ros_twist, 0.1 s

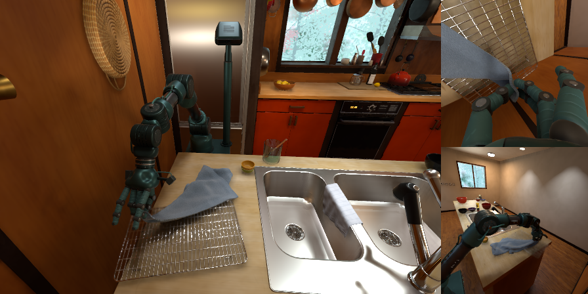R 797 -64 1042, 48 -3 -88, 86 -21 47, 0, tips 0 -9 143, 35 78 145, 12 6 145, -12 9 146, -35 77 145. Camera 1212 213 1552, -85 -5 -52, -7 100 0

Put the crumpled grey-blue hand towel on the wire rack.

twist: {linear: {x: 0.106, y: -0.081, z: -0.088}, angular: {x: 0.19, y: 0.02, z: -0.41}}
gripper: {position: 0.000}
thumb: {thumb_x: 0.000, thumb_y: 0.000, thumb_z: 0.000}
index: {index_x: 0.000, index_y: 0.000, index_z: 0.000}
middle: {middle_x: 0.000, middle_y: 0.000, middle_z: 0.000}
ring: {ring_x: 0.000, ring_y: 0.000, ring_z: 0.000}
little: {little_x: 0.000, little_y: 0.000, little_z: 0.000}
